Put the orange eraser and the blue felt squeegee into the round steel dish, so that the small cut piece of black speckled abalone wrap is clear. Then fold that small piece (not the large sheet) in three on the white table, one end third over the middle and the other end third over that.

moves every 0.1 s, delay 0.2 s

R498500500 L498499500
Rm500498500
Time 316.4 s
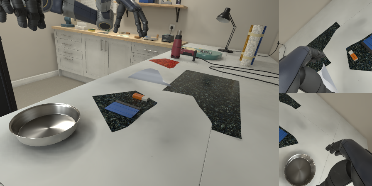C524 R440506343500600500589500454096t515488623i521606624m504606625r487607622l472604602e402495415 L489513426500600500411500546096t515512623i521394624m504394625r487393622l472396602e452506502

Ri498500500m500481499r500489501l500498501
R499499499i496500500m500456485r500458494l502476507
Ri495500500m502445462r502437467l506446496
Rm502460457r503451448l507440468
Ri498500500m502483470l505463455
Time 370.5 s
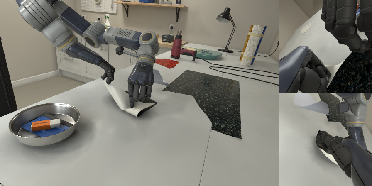C524 R464553385505600502591494541000t564596580i523584607m505592614r486581607l467573594e394482427 L499565374496597477517523596000t521456580i518455624m506457575r490460566l478461560e450523458

R498500499i500495496m500488494l501497498 Li498493502
R498500499i500499499m500492497r501490495l502492495 L500505501i498492503
R503504500499498501500i500495496m500493496r500494495l501495495 Li498492502
R508509501499495503500t499501499i500495497r500495496l500496497
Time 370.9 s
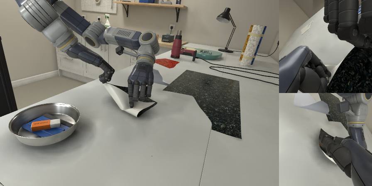C524 R464553385505600502591494541000t564595580i523579603m505584610r487576604l469566590e394482427 L499565374495597478517523596000t521456580i518454624m506457575r490460566l478461560e450523458

R510510502498494503500t498501499m500495497r500496498l500497498
R511510502498494503500t496502499i500496498m500495498r500496498 Li499494502
R512510503499496502500t495503499i500496498m499496498r500496498l501497498
R512510503t494503499i500497498m499496498r500497498 Li499496501
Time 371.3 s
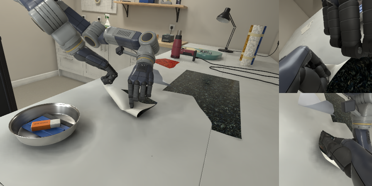C524 R468556387501600500587499549000t562597579i523573599m506575604r487569600l469561586e396486424 L499565374496597478517523596000t521456580i517451625m506457575r490460566l478461560e450523458

R510511503i500498499l500498499 L499504497i499497501
R509512503 L499504495i499498501
R506514502t501500500i500499500e502506497 L500503494
R503515500t502499500m500499500 L500503493i499497501
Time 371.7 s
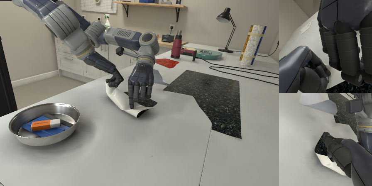C524 R473560389500600500586500550000t556599578i523568595m505571602r487566598l470559585e398489423 L499565374496597478517523596000t521456580i517452624m506457575r490460566l478461560e450522457

R502515498t503499501i499500500 L500503493i499495501
R501514497t503498501 L500503493i498492502
R500510497i500499500m499500500 Li498491503
Rt502499500i500499499m500499500 L500502496500500499500i498491504
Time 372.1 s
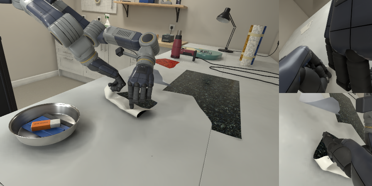C524 R474565390501600500587499550000t559598579i522567594m505569600r487566598l469558585e398491422 L499566372495597478517522596000t521456580i518459621m506457575r490460566l478461560e449521454

Rt502499500m500499500 Li498491504
R497504497m500499500
R498504497m500499500
Rt501500500m500499500
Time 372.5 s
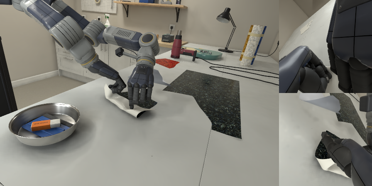C524 R474565390501600500587499550000t562597579i522566593m505568597r487566598l469558585e398492422 L499566371496597478517522596000t521456580i519460621m506457575r490460566l478461560e449521454

Li498489504
R499504495t501500500m500499500 L501504498
R501504490 L501506498i498488505
R502504486500500502500 L500505498
R502504485
